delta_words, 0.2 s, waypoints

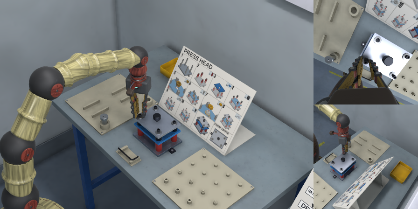R -85 1341 1511, 0 100 0, 94 0 -33, 21. Base. Camera 1470, -1 65 76, 100 1 0

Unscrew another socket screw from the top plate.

R away 1 cw 29 B500500500
